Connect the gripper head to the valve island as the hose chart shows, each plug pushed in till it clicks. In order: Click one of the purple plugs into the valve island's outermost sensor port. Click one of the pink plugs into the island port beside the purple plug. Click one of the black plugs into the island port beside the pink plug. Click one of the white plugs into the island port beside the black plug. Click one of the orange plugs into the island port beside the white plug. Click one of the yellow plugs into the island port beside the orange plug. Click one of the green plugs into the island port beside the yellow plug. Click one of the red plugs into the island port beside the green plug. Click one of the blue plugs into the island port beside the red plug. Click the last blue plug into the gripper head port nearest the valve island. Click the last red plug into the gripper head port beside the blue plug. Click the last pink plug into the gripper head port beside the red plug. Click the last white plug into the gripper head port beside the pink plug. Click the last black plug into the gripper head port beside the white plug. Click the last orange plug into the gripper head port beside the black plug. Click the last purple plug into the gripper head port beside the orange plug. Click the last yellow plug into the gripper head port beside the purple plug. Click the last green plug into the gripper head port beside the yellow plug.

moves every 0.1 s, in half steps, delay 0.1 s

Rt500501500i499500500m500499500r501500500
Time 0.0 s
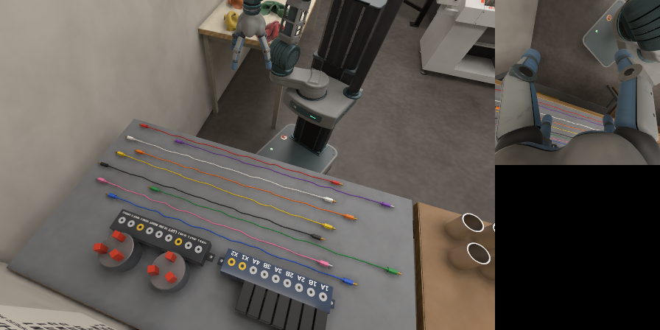C556 R508638472500600500575500434160t500407658i593500658m500593658r407500658e558594520

R488500486t500512500i488500500m500488500r512500500
R469500465
R455500449t500511499i489500499m500489499r511500499
R451500444t500511499i490500499m500490499r510500499
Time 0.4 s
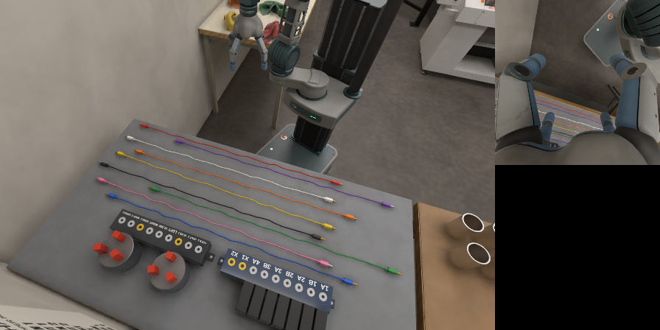C556 R504638468500600500575500434145t500418658i582500658m500582658r418500658e555594517

R465500461t500512500i489500500m500489500r511500500
R484502482t500512500i488500500m500488500r512500500
Rt500513500i488500500m500488500r512500500
Rt500512500i488500500m500488500r512500500
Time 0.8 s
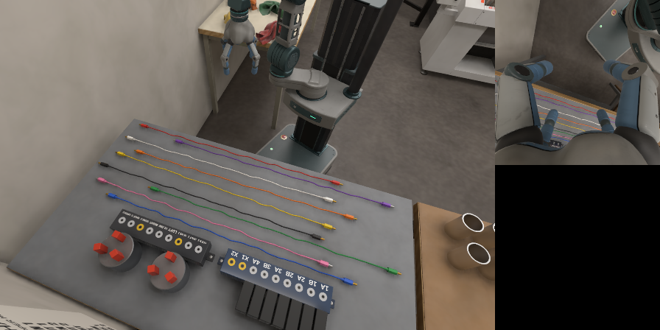C556 R498638461500600500575500434113t500435657i568500658m500568658r432500658e549593509

Rt500512500i488500500m500488500r512500500
Rt500512500i488500500m500488500r512500500
Rt500512500i488500500m500488500r512500500 B506500506
Rt500512500i488500500m500488500r512500500 B519500518
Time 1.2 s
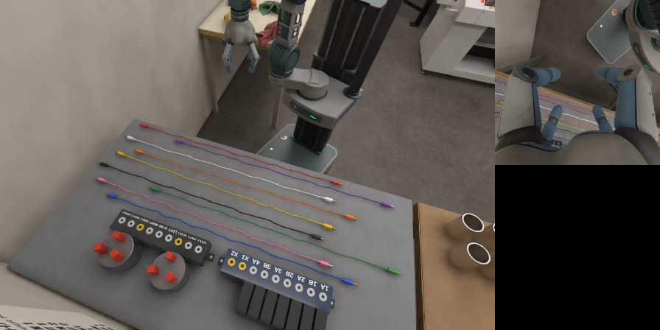C556 R498638461500600500575500434084t500451657i553500658m500553658r447500658e548593508

Rt500512500i488500500m500488500r512500500 B533501532
Rt500512500i488500500m500488500r512500500 B545502544
Rt500512500i487500500m500487500r513500500 B554503551
Rt500512500i487500500m500487500r513500500 B557503553
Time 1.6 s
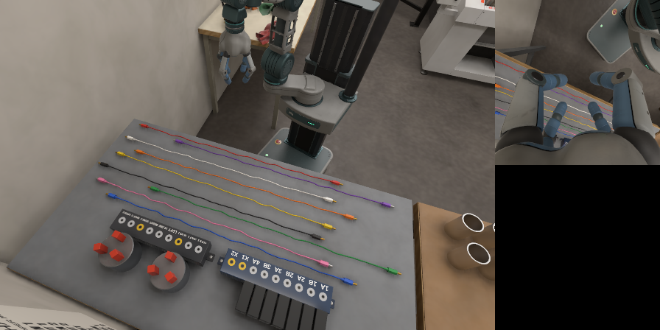C556 R494638434500600500583500444054t500466658i539500658m500539658r461500658e537593488

R501500496t500511500i487500500m500487500r513500500 B556503552
R502498500t500505500i488500500m500488500r512500500 B550502546
Rt500504500i494500500m500494500r506500500 B541502537
Rt500502499i497500499m500497499r503500499 B528501525
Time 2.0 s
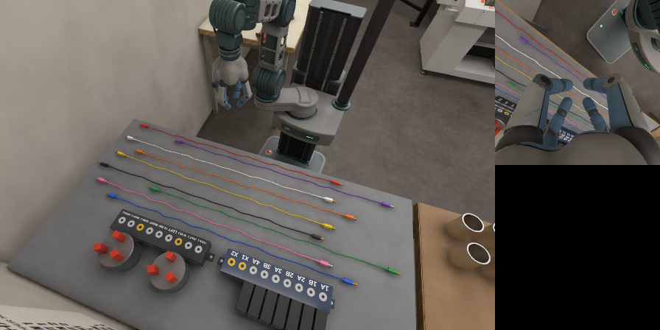C556 R492639402500600500590500456030t500476658i525500658m500525658r475500658e528593462

Rt500509496i488500494m500488494r512500494 B512500510
R501498506t500503499i494500498m500494498r506500498
Rt500507497i488500495m500488495r512500495
Rt500510495i484500492m500483492r517500492
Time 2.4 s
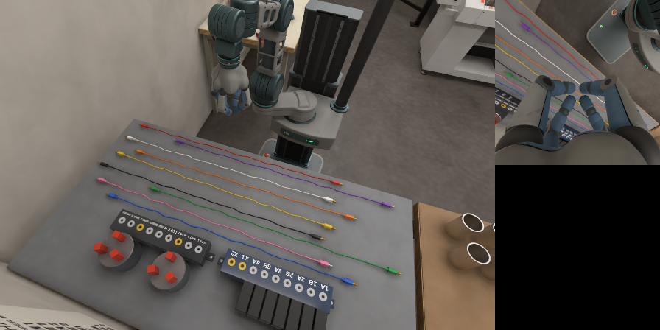C556 R492638399500600500591500458015t500482655i517500654m500517654r483500654e527593458

Rt500495502i506500503m500506503r494500503
hold
hold
hold
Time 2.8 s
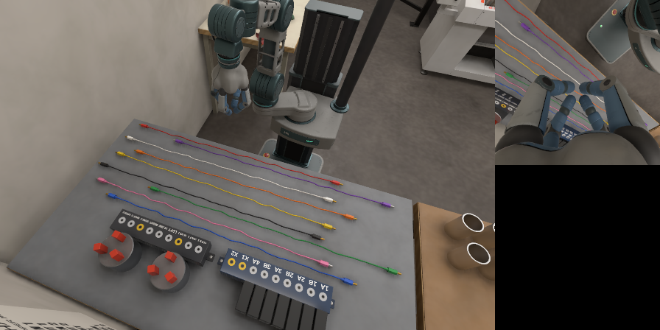C556 R492638398500600500591500458023t500478657i521500657m500521657r479500657e527593458

hold
R519502521
R543508537
R577514538
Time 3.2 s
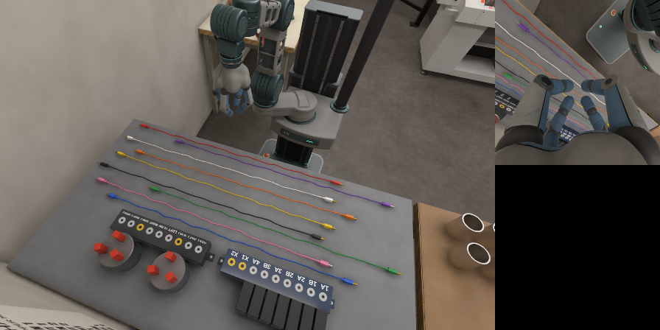C556 R496639402500600500591500458026t500477657i522500657m500522657r478500657e529593463

R604522521
R619528501
R623532488
R621532475
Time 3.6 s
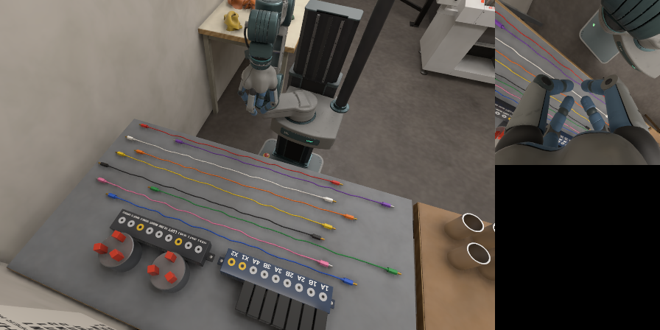C556 R520645404499600500591501458026t500477657i522500657m500522657r478500657e530597473

R620532469501502496500
R614530466495510491500
R606530467488518486500
R602526466480528483500
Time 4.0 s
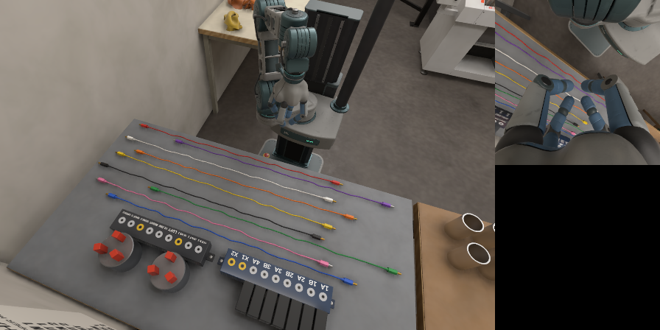C556 R543652397504600496588495452026t500477657i522500657m500522657r478500657e520602466

R600528464477536480500
R592528465475538478500
R584526466475540478500
R584524468475542476500e453460463
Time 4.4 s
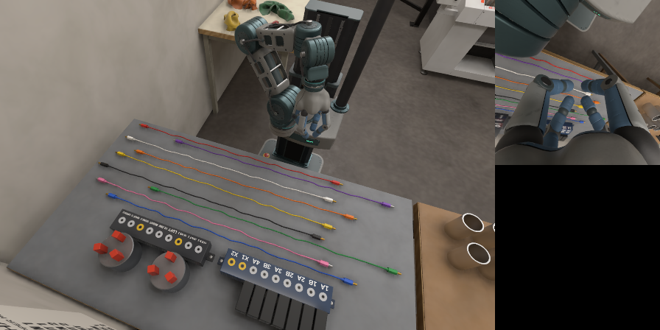C556 R563658388513596476570474434026t500477657i522500657m500522657r478500657e506609454

R593526469476548470500e481454449
R604530463479554467500e514462429
R604532454491562466500
R598530452503564464500
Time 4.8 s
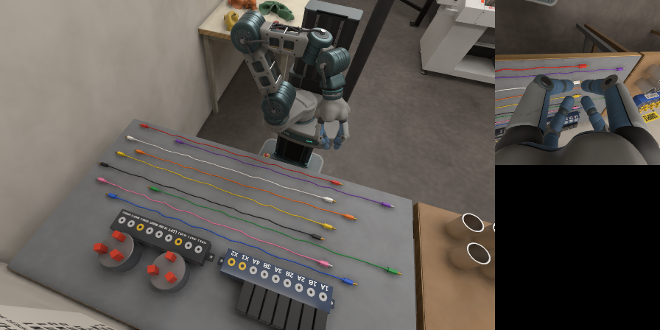C556 R583664379518588457533453418026t500477657i522500657m500522657r478500657e510599440

R592528451513566464500
R588528452518564462500
R584530452524558459500
R578530449533552456500
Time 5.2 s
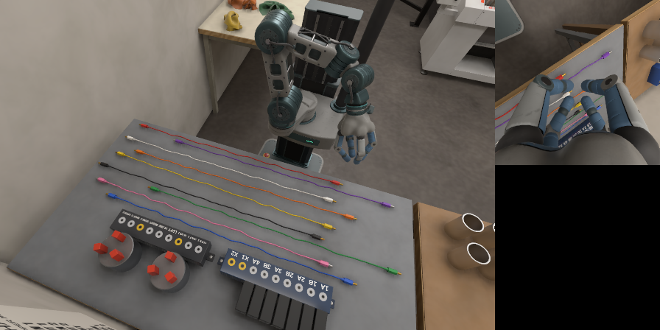C556 R602670369522589459482462409026t500477657i522500657m500522657r478500657e529595432

R575528446537548453500
R571528446537546451500
R567528445535548451500
R563530444537548451500
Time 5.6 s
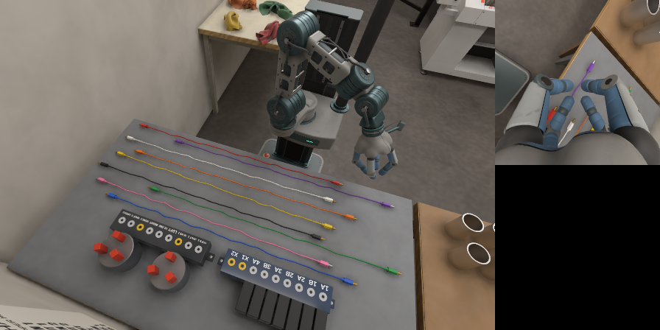C556 R618676359539588472444498417026t500477657i522500657m500522657r478500657e544593424

R559530444537548451500
R551530443535546453500
R538528449530540458500
R525524455525532467500
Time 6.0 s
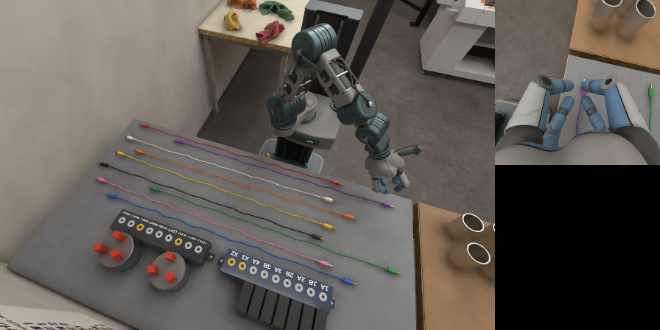C556 R630681348557579477427536443026t500477657i522500657m500522657r478500657e552595411

R512520461515518480500
R503514466506508489500
R497510479
hold
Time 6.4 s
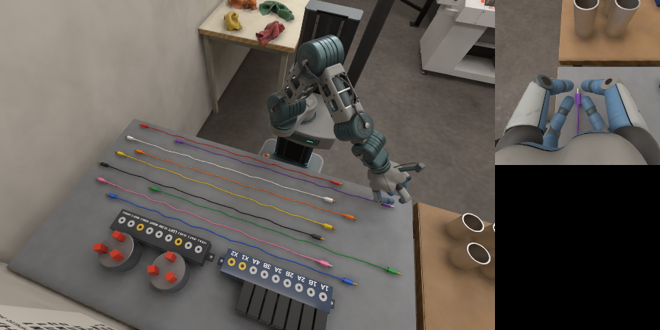C556 R632685342563574477426547452026t500477657i522500657m500522657r478500657e555598404

R498500498
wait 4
R498500500
hold
hold
hold
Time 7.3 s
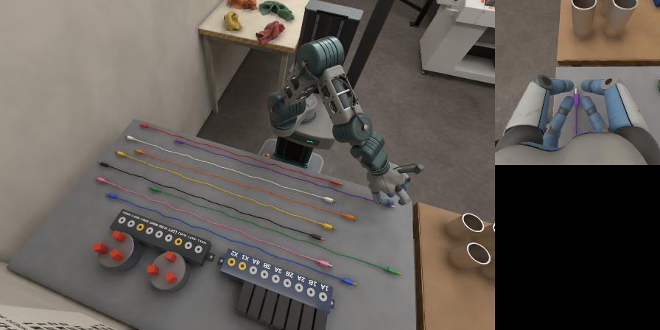C556 R631685341563574477426547452026t500477657i522500657m500522657r478500657e554598404

R500516502
R499534506
R499544506
R497542504
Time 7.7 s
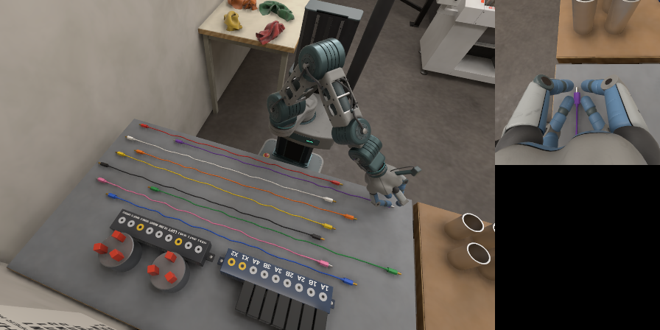C556 R631690342563574477426547452026t500477657i522500657m500522657r478500657e556599402

R498534502
R500524502
R500514502
hold
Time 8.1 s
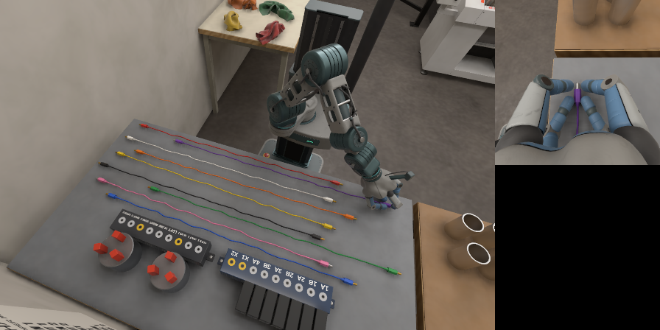C556 R631696343563574477426547452026t500477657i522500657m500522657r478500657e557600399

hold
Rt500504500i496500500m500496500r504500500
hold
Rt500504500i496500500m500496500r504500500
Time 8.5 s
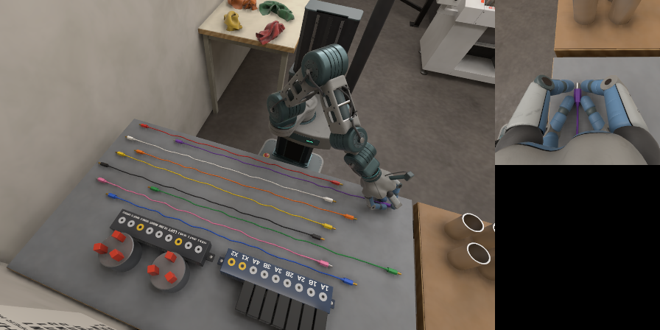C556 R631696343563574477426547452021t500480657i520500657m500520657r480500657e557600399

Rt500504500i496500500m500495500r505500500
Rt500504500i496500500m500495500r505500500
Rt500504500i496500500m500495500r505500500
Rt500504500i495500500m500494499r506500499
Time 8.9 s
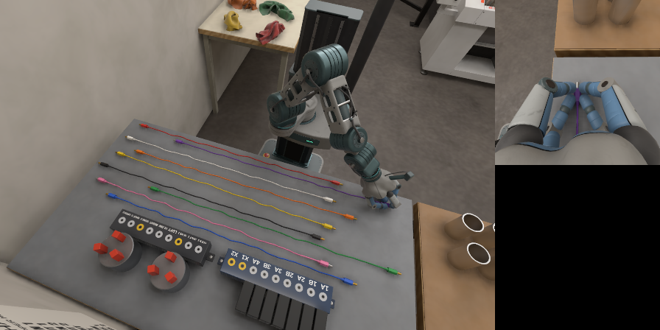C556 R631696343563574477426547452014t500485657i515500657m500518659r482500659e557600399

Rt500505500i495500500m500493499r507500499
Rt500505500i495500500m500492498r508500498
Rt500505500i495500500m500491498r509500498
Rt500505500i494500500m500490498r510500498
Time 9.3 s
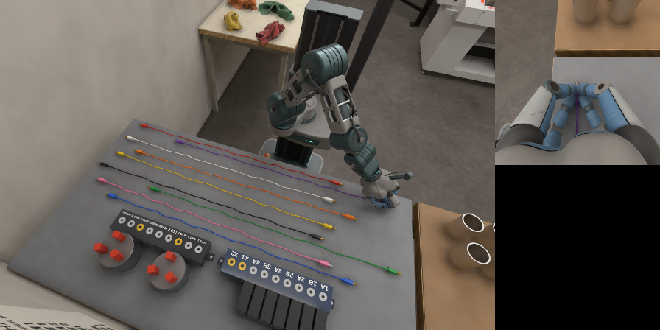C556 R631696343563574477426547452008t500489658i511500658m500516660r484500660e557600399

Rt500505499m500490497
Rt500505498i494500497m500490495r510500495
R500500500t500507497i491500495m500487494r513500494
Rt500506497
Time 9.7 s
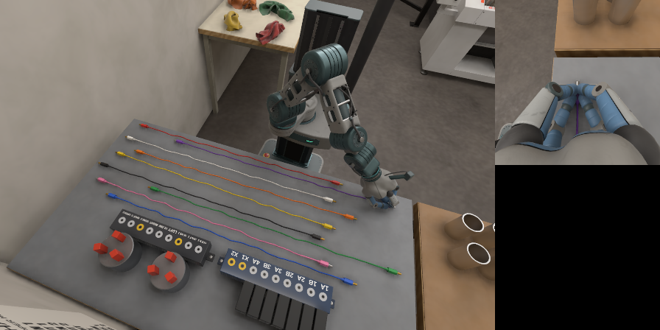C556 R631696343563574477426547452007t500490659i511500659m500516661r484500661e557600399

Rt500504497i495500496m500489495r511500495
Rt500499498i499500498m500494496r506500496
Rt500497499i502500499m500496497r504500497
Rt500497499i502500499m500496497r504500497
Rm500495497r505500497
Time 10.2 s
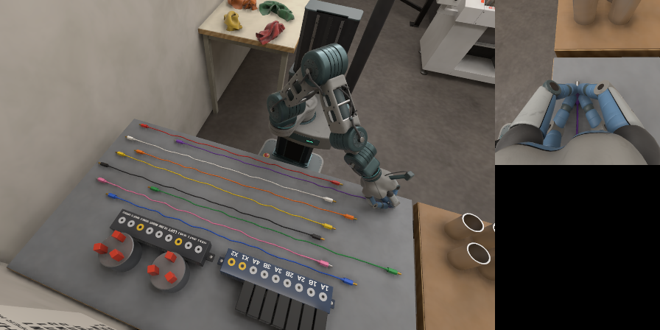C556 R631695343563574477426547452009t500488658i513500658m500516660r484500660e557600399

R500498500m500494497r506500497
R500494500m500494496r506500496
R500488500m500493496r506500496
R500478500t500501500r507500496
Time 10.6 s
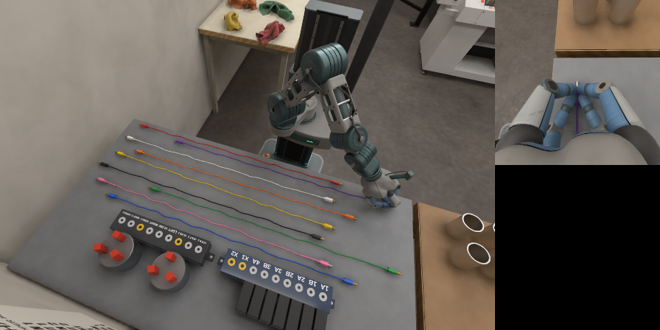C556 R631695343563574477426547452009t500487657i513500657m500515659r485500659e557600400

R498470502i499500500m500492496r508500496
R498464502
R496464501m500491496r509500496
R498476500m500490496r510500496
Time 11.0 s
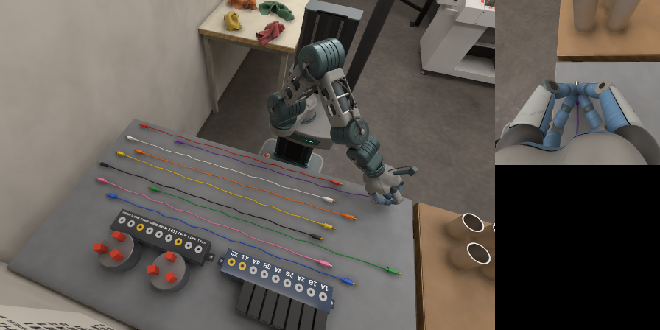C556 R630687343563574477426547452009t500488657i513500658m500515658r485500658e554598404

hold
Rm500489495r511500495
Rr512500495
Rm500488495
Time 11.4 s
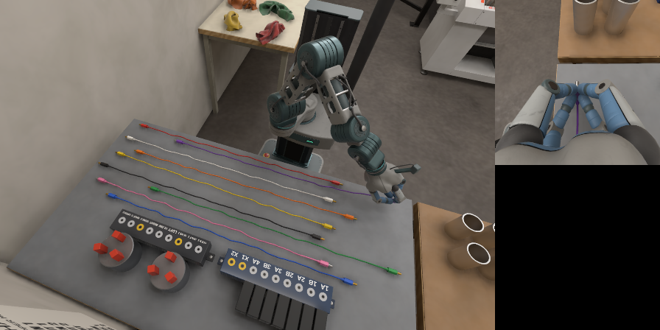C556 R630686343563574477426547452008t500488657i513500658m500515659r485500659e554598404

R484494496499498504500m500487494r513500494
R460484486498496512500
R429474472497492522500m500486493r514500493
R405470462495486534500
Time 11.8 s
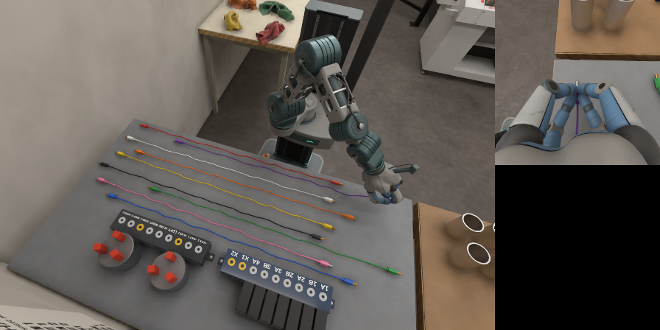C556 R622683340557579478424541449008t500487657i513500658m500515659r485500659e551597406

R389468458494482542500m500486493
R383470457493480547500m500485492r515500492
R381474454493480549500
R381478454493478549500m500484492r516500492
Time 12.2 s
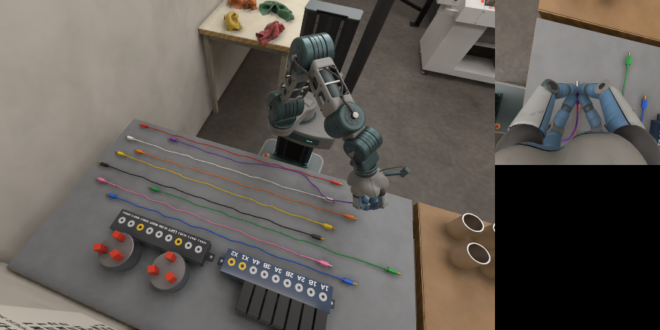C556 R598678331533592479424513437008t500488657i513500658m500515659r485500659e548596406

R381482454493478551500m500484491r516500491
R383484457493478551500r517500491
R383486457493480551500m500483491
R381488454490480553500r518500490
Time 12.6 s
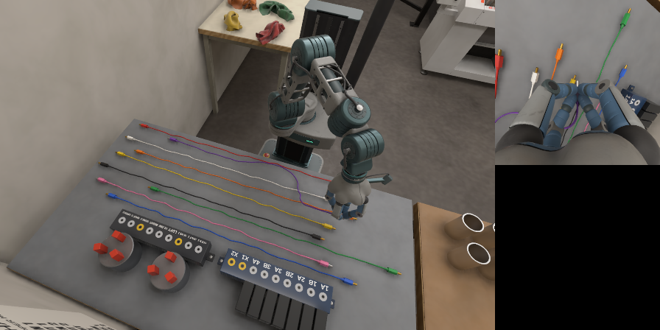C556 R572674322503597477435485425008t500488657i513500658m500514659r485500659e549597404

R381490454490478555500m500483490
R381492456490478555500m500482490
R379496456490478555500r519500489
R377498456490478555500
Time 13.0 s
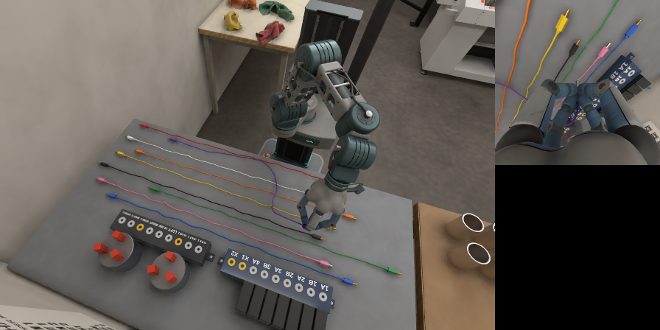C556 R546672312473591469459459418007t500488657i513500658m500514658r486500659e553598400

R379502456492480555500m500481490
R379504456490480555500m500481489r520500488e492520471
R379510456490478555500
R379514456490478553500m500480489r521500488
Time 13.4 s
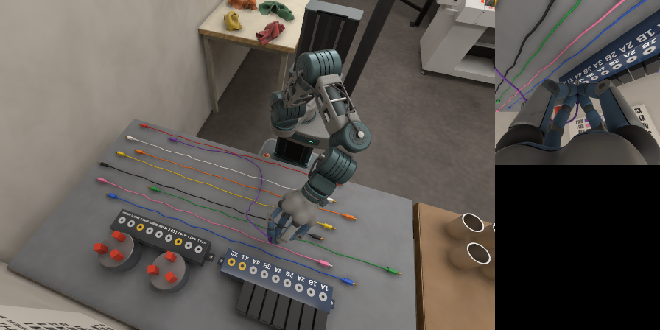C556 R520673303447573457490445417007t500488657i513500658m500514658r486500659e551602394

R395520458492482543500m500480488r521500487
R416524466494486529500m500479488
R437526477495492518500r522500487
R460526482
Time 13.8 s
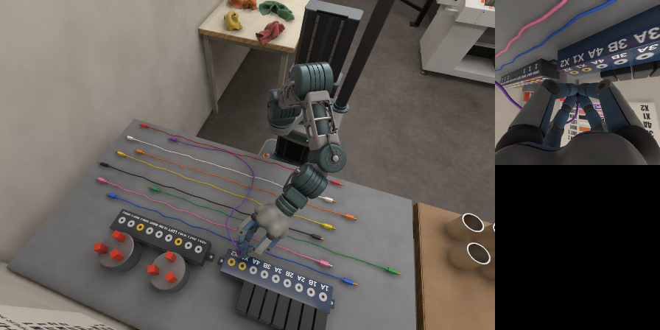C556 R501677295437559450510442419007t500488657i513500658m500514658r486500658e546607388

R481522489m500478487r523500486
hold
R498502500
Rm500477486r524500485
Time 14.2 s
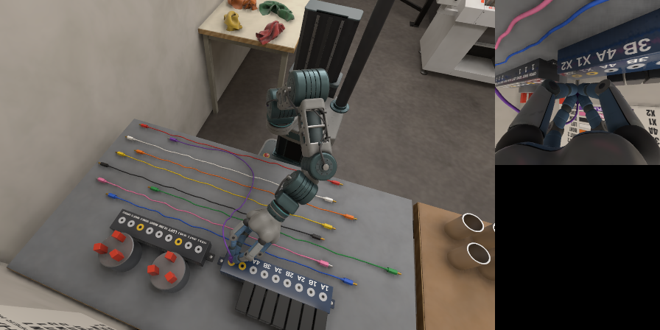C556 R498680294436558449511441420008t500488657i513500658m500514659r486500658e545608386

hold
Rr525500485
Rm500476485r525500484
Rm500475485
Rm500475484r526500484
R500504500500500502500r526500483
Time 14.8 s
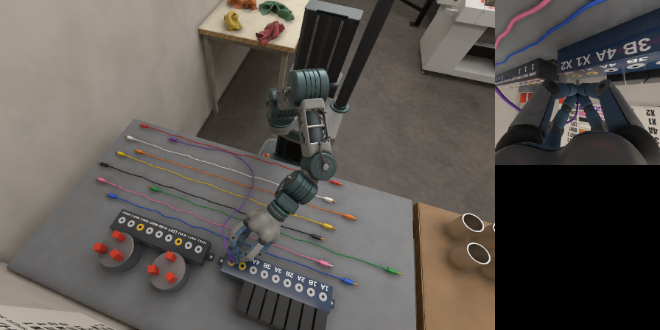C556 R498680294436558449512441420008t500488657i513500658m500514659r486500658e545608386

R500512502501500504500m500474484r527500483
R502514502m500474483
R502510500m500473483
R500506500r528500482
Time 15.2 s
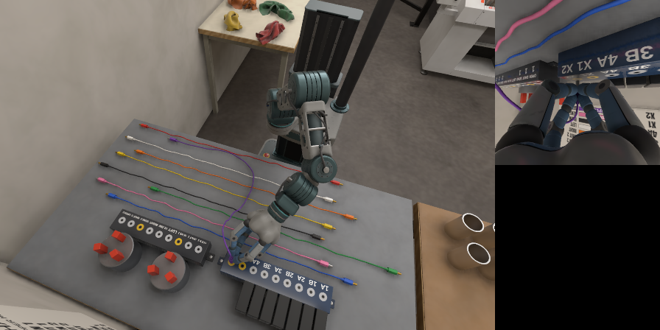C556 R498682294435557449513442419008t500488657i513500658m500514659r486500658e546609385

R498506500m500473482
R500506500m500472482
R500506500r529500481
Rm500472481
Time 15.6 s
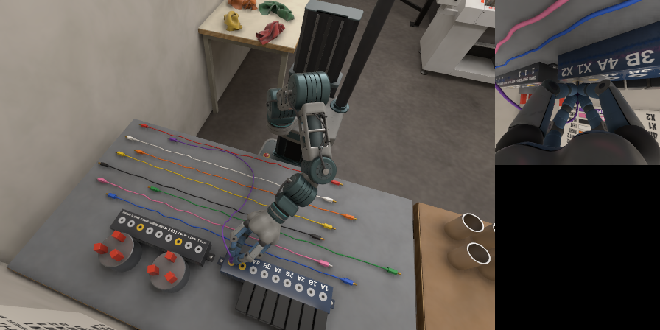C556 R498683294435556449513442420008t500488657i513500658m500514658r486500658e546610384

Rm500471481r530500480
R500502500
Rm500471480
Rm500470480r531500479
hold
R500508500
R500514500m500469479r532500478
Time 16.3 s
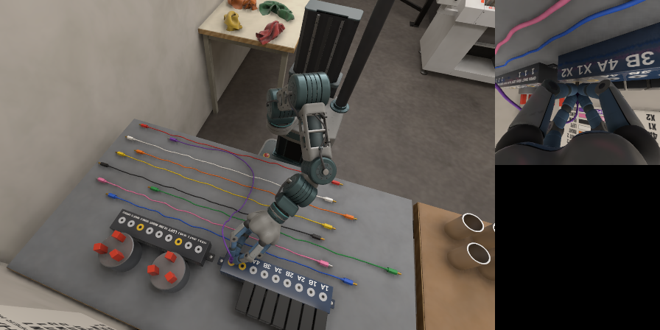C556 R498684294435556449513442420008t500488657i513500658m500514658r486500658e546610384

R500518500
R500522500
R502524502503500496500m500468478r533500477
R500524500507500491500
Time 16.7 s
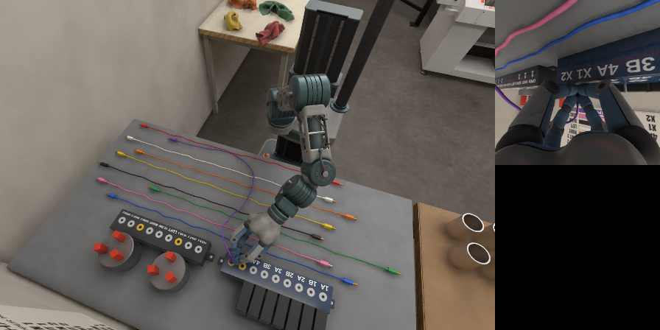C556 R498685294435556448513441420007t500488657i512500657m500514658r486500658e546611383

R498522500519500479500
R498520500529500468500t500500501m500467477r534500476
R500514500534498460500
R502510502534498460500t500498501
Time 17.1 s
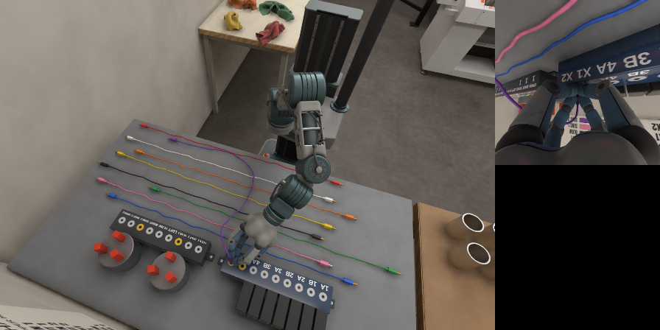C556 R498685294447573458502451413006t500489657i511500657m500514658r485500658e542609384

R502510502524498471500m500466476r535500475
R504508503514498484500t500505500i495500500m500482490r519500490
R504506503t500505500m500493497r507500497
R504502503t500506500i494500500m500496498r504500498
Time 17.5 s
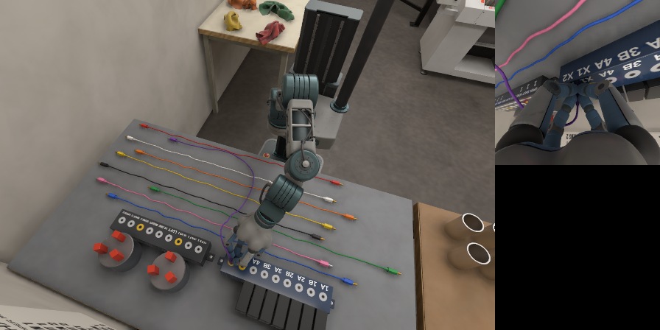C556 R498685294457583466498461408007t500490659i511500659m500515659r485500659e539610382

R504500503t500507499i493500499m500496498r503500498
R502498502t500508498i492500498
R500498500t500506498i494500498r503500499
Rt500513493i482500490m500486493r515500493
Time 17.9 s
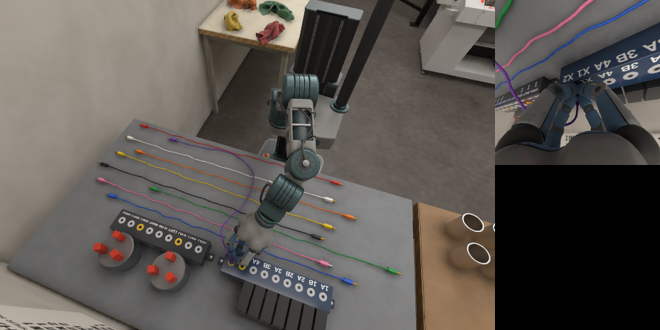C556 R499684295458584466498462408003t500491660i511500660m500513658r486500658e539610383

Rt500519487i472500481m500475485r526500485
Rt500524483i465500474m500471480r531500479
Rt500523484i466500475m500473481r529500480
R500500500t500519487i471500479m500477484r525500483
R502500500t500507493i486500489m500490493r511500492
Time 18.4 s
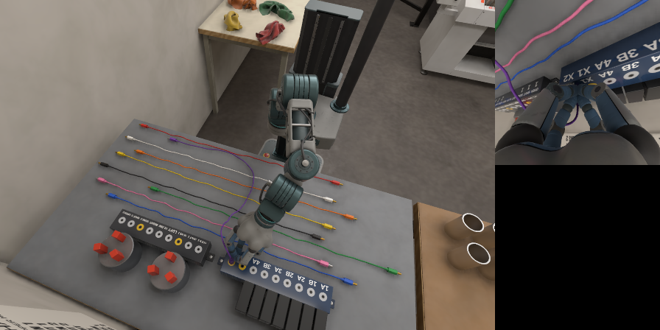C556 R498684295458584467497462408000t500492658i509500659m500509656r490500657e539610383

R508494503t500494498i504500497m500505500r497500499
R511488508t500492500i506500499m500507502r494500501
R519480521t500487501i512500500m500513502r489500501
R528476541
